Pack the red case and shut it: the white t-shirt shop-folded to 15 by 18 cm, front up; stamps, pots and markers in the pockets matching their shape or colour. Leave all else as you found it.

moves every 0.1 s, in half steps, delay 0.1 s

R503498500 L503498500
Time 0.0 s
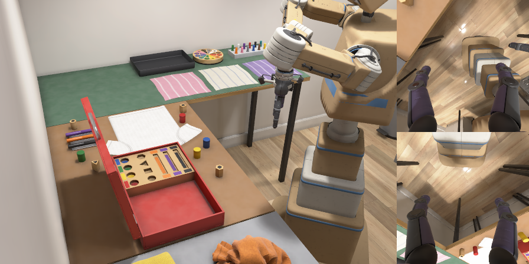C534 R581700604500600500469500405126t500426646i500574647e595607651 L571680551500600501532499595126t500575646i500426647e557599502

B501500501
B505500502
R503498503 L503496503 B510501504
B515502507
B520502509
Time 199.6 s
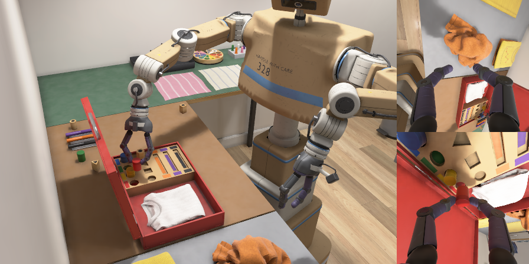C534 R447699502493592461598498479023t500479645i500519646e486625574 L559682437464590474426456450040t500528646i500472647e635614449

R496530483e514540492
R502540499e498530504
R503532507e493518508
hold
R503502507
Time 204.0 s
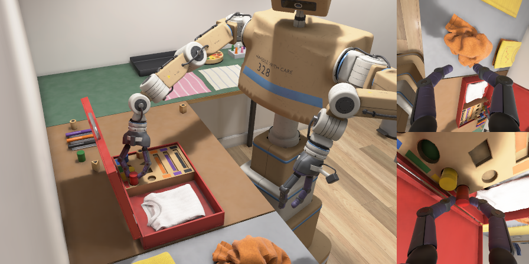C534 R445709497492591460598500479023t500479645i500519646e491634570 L559683437465590474426456450040t500528646i500472647e635615449

hold
hold
hold
R505496509
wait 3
R502478509
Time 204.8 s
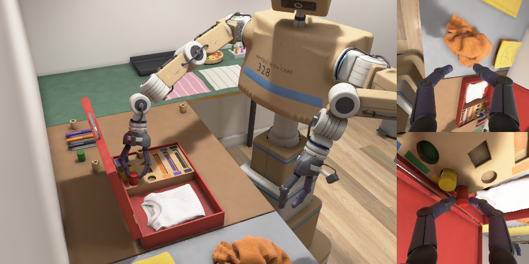C534 R445709497492591460598499479023t500479645i500519646e490634571 L559683437465590474426456450040t500528646i500472647e635615449

R502464509
R502468509
hold
hold
hold
L501500504e496510498
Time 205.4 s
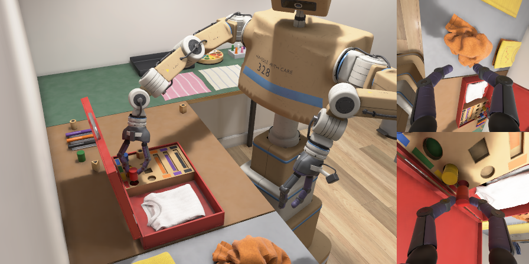C534 R445704498492591460598500479023t500479645i500519646e489629571 L559683437465590474426456450040t500528646i500472647e635615449

Re503508497 L501506504e495532497
R503494507e499508498 L500518503e491554495
Re496508501 L501526502e491566495
R503496507e494508502 L500530503e492564496
Re494510502 L501528504e493550498
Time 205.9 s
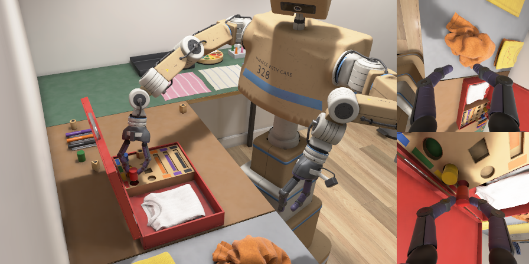C534 R445704497492591460598500479023t500479645i500519646e488630572 L559687437465590474425456450040t500528646i500472647e635624448

Re497512500 L501524504e493534498
R503498507e499512498 L501516504e496524498
Re503510497 L500504503
R503498507
hold
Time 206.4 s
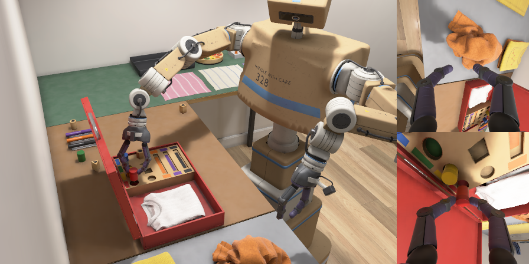C534 R445705498492591460598500479023t500479645i500519646e486631573 L559693437465590474426456450040t500528646i500472647e634632448

hold
hold
R502504506
R501508504
R501512504
R504512505
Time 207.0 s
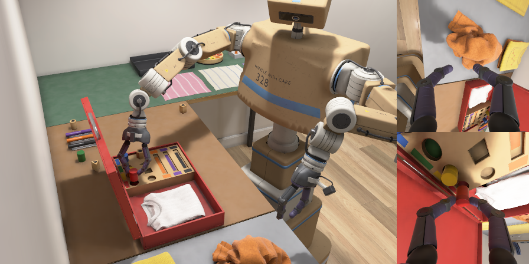C534 R445706498492591460598499479023t500479645i500519646e487632572 L559692437465590474426456450040t500528646i500472647e634632448

R505512506
R505510506
R502508506
R502508506
R502506506
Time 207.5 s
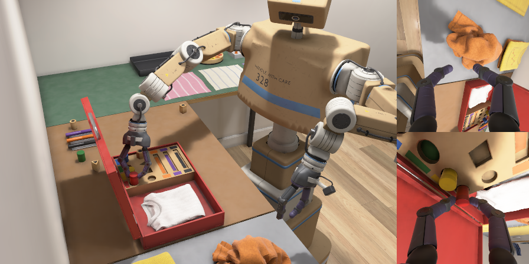C534 R445709497492591460598500479023t500479645i500519646e488635572 L559692437465590474426456450040t500528646i500472647e634632448

R503508507
R503506507
R502504506
R502500506
hold
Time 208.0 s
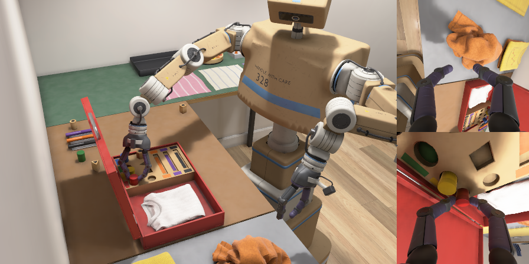C534 R445712497492591460598499479023t500479645i500519646e488637571 L559692437465590474426456450040t500528646i500472647e634632448

hold
Rt500505498i500493498
Rt500501500i500499500
Rt500498500i500502500
Rt500497500i500503500
hold
hold
Ri500503500
Rt500499500
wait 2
R503488507
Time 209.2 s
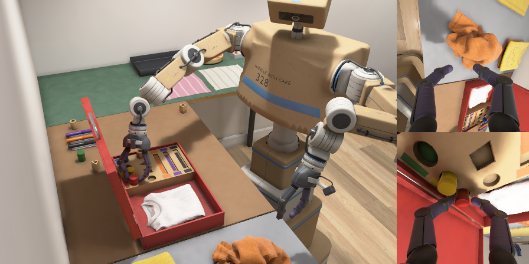C534 R445712497492591460598500479033t500475645i500524646e488637571 L559693437465590474426456450040t500528646i500472647e634632448

R503470507
R505452519500496500500
R509442539502486499500
R513444561502480499500
R520466582502478499500
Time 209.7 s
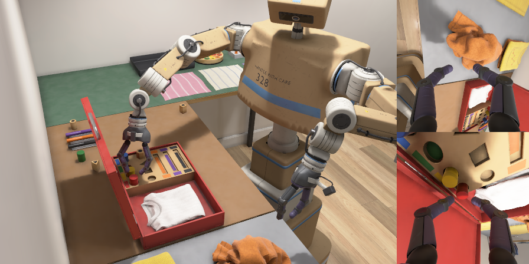C534 R445704500493591460598500483033t500475645i500525646e484628576 L559693437464590474426456450040t500528646i500472647e634632448

R524482594500478500500
R524490596500480500500e450476597
R523492595502480499500
R524496591502480499500 L501498502
R524498591502480499500
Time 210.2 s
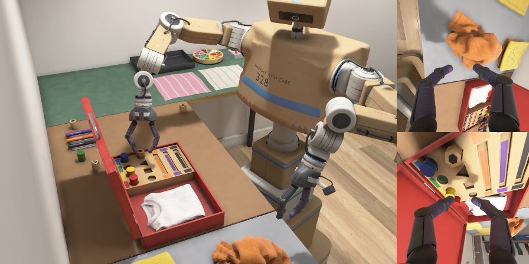C534 R451699521499591459600501500033t500475645i500525646e470617601 L559692437464590474426456450040t500528646i500472647e634632448

R523496592502482499500
R521498593503482497500
R524498594503482497500
R523498592502482499500
R523498592502482499500
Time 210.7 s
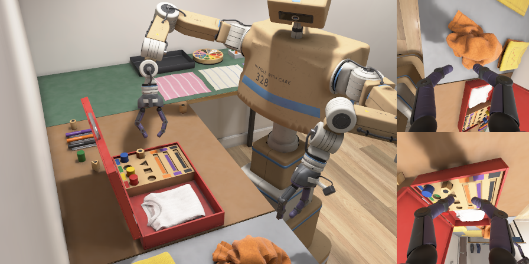C534 R457698544506592461599501516033t500475645i500525646e466615624 L559693437464590474426456450040t500528646i500472647e634632448

R521498593502482499500e503516580
R521498593502482499500e507520576
R521498593502482499500
R522500591503484497500
R522500591503484497500e519526572
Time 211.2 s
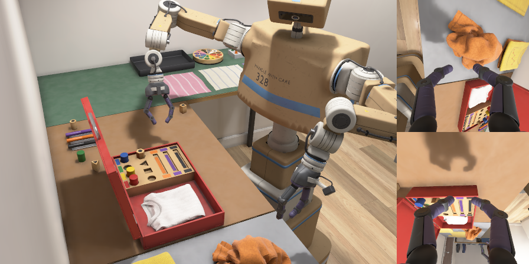C534 R462698568512592462595501532033t500475645i500525646e467618646 L559693438465590474426456450040t500528646i500472647e634632448

R521500593502484499500
R522502598502486499500
R525500598503486500500
R526500592503486500500
R524502591502484499500
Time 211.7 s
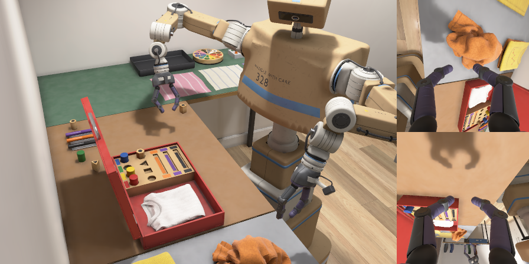C534 R468698592516592464590501544033t500475645i500525646e476627667 L559692438465590474426456450040t500528646i500472647e634632448

R519502575503488497500
R515500550503492497500
R511500532503494500500
R509500527503494500500
R510500525
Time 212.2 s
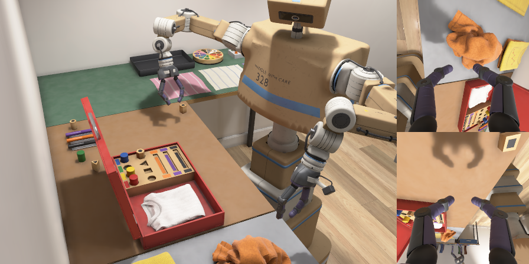C534 R472699608520592466585500552033t500475645i500525646e484635678 L559692438465590474426456450040t500528646i500472647e634632448

R510498525500496500500
R510498528500496500500e512500511
R512500537502494499500e519490518
R516502559502490499500e535480528
R523504579501484502500
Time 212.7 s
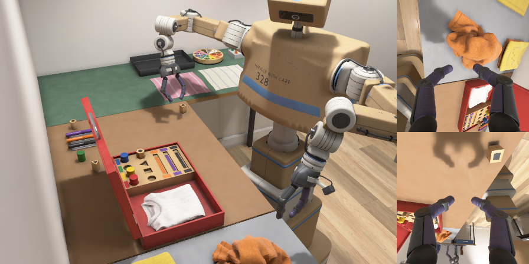C534 R474699615521592468583500555033t500475645i500525646e488636682 L559692438465590474426456450040t500528646i500472647e634632448

R523508589501480502500e553460537
R521520581503480500500e540458524
R514538558502484499500e520466509
R509548537500490500500e507476499
R505544522e498482494
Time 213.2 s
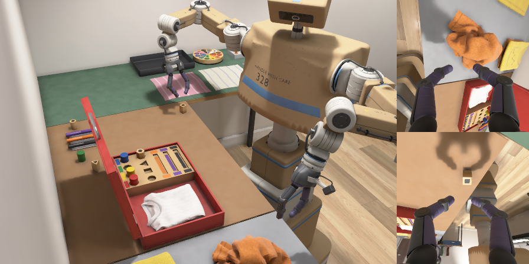C534 R479704634526592472574500567033t500475645i500525646e499628689 L559692438465590474426456450040t500528646i500472647e634633448

R504528512501498502500e495490494
Re496496498
hold
hold
hold
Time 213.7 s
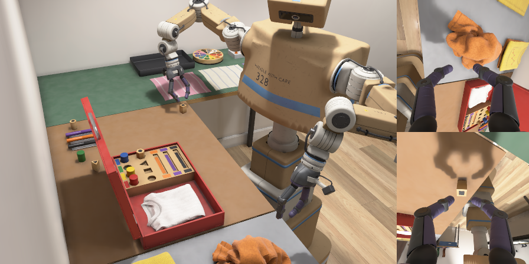C534 R479711637526592473572500569033t500475645i500525646e499625689 L558692438465590474426456450040t500528646i500472647e634632448

hold
hold
R500498497
R501498494
R501498494
hold
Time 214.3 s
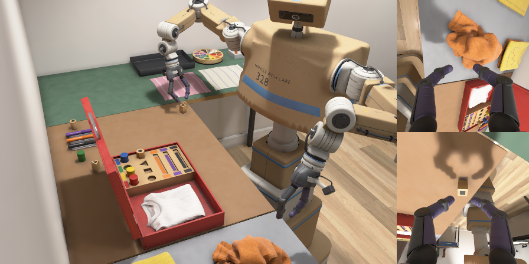C534 R479711637526593473572500569033t500475645i500525646e498626689 L559692438465590474426456450040t500528646i500472647e634632448

hold
hold
R503502500t500497500i500503500
R504508502
R504514502
R504520499
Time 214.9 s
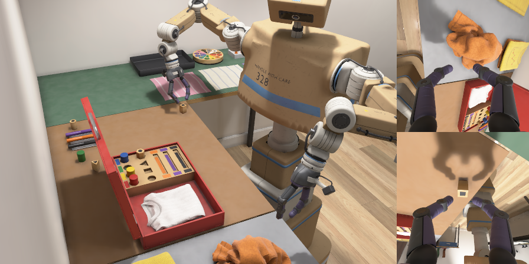C534 R479713637526593473572500569038t500472645i500527646e498626689 L559692438465590474426456450040t500528646i500472647e634632448

R505522496
R506520495
R506518498
R504516499
R504512499
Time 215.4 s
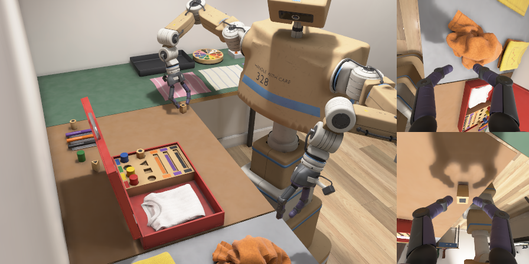C534 R480719636526592473572500569039t500472645i500528646e496627688 L559692438465590474426456450040t500528646i500472647e634632448

R504508499
hold
hold
hold
Rt500504500i500496500
hold
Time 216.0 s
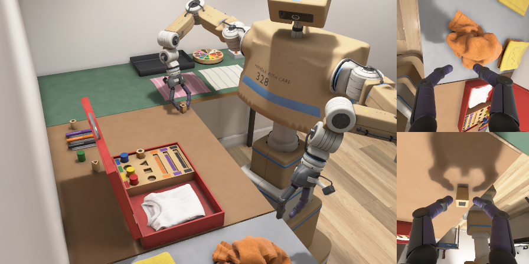C534 R480721636526593473572500569039t500472645i500528646e496628687 L559692438465590474426456450040t500528646i500472647e634632448

Ri500496500
Rt500504500i500496500
Ri500496500
Rt500504500i500496500
Rt500504500i500496500
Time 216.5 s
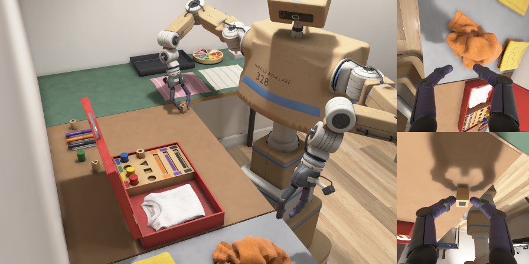C534 R480721636526593473572500569026t500479645i500521646e496627687 L559692438465590474426456450040t500528646i500472647e634632448

Ri500496500
Rt500501500i500496500
Rt500502500i500496499
Rt500506498i500491497
Rt500510496i500485494
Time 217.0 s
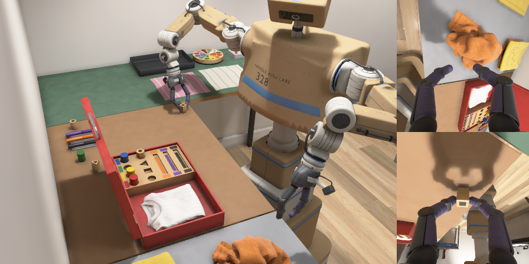C534 R480721636526593473572500569021t500481646i500518647e496627687 L559692438465590474426456450040t500528646i500472647e634632448

Rt500510496
Rt500511496i500485494
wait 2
R503482500
R504462499
R506440498500502500500
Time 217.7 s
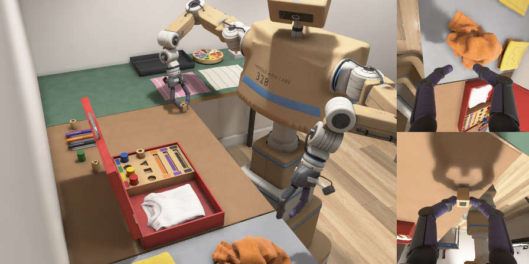C534 R480720635526593473572500569019t500482645i500518646e496627688 L559692438465590474426456450040t500528646i500472647e634632448

R502426493
R499422483500504500500
R495428468502506499500e490486490
R491450448502508499500e470492478
R490474431499508498500e456514474
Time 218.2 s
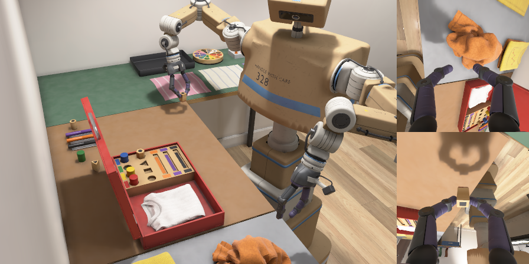C534 R480702632524593472575500567019t500482645i500518646e499623689 L559692438465590474426456450040t500528646i500472647e634632448

R490486418499508498500e442536467
R490490418499506498500
R494492420499506498500
R497492420497506500500
R498494430498506501500
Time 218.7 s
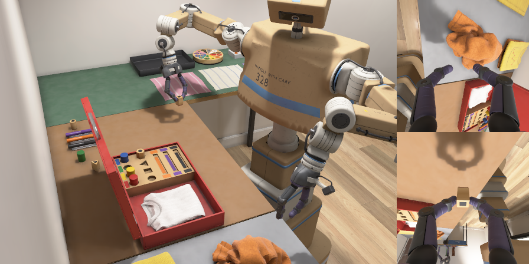C534 R477699612524593471579499562019t500482645i500518646e486631680 L558692438465590474426456450040t500528646i500472647e634632448

R496494441e460522453
R494496448500504500500
R494496438500504500500
R493498428500506500500e461500439
R492496419500506503500e459494430
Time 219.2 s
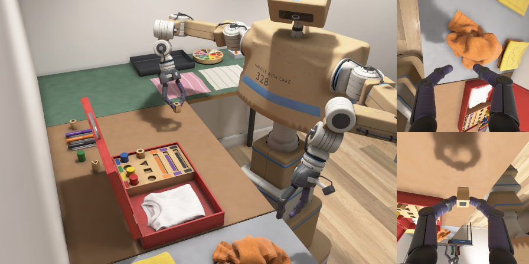C534 R475698596523592469581499559019t500482645i500518646e475637667 L559692438465590474426456450040t500528646i500472647e634632448

R492494419500506503500e464486429
R490494421498506501500e469482430
R489494419498506501500e472478427
R489496419500508500500e477478424
R490498418500508500500e481476423
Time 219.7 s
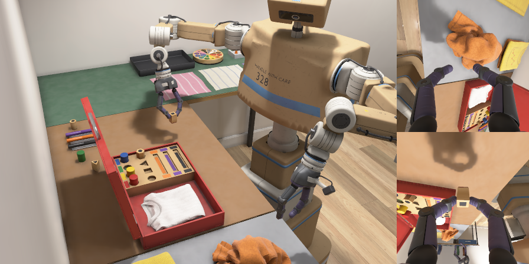C534 R472697574521593468584500554019t500482645i500518646e466634649 L559692437465590474426456450040t500528646i500472647e634632448

R492496419498506501500e488472425
R490496421498506501500e491476425
R488496422498508501500
R487498420498508501500
R486496422498508501500
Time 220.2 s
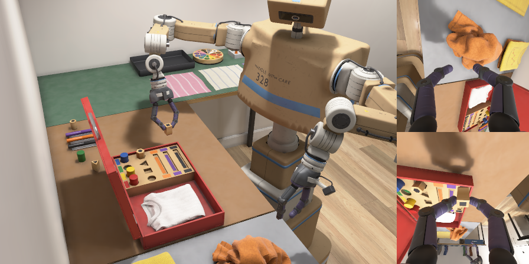C534 R469697553519593468587499549019t500482645i500518646e463628629 L559693437465590474426456450040t500528646i500472647e634632448

R484496423498506501500
R481496425498506501500
R477496426498508501500
R469496427498508501500
R464498426498506501500
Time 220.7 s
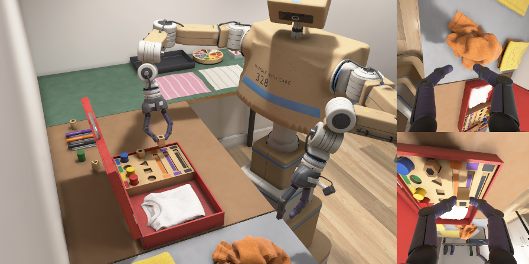C534 R464697533518593467590499544019t500482645i500518646e465627609 L559693437465590474426456450040t500528646i500472647e634632448

R462504430498506501500
R464510434500506503500
R476524448
R489538468
R497542490
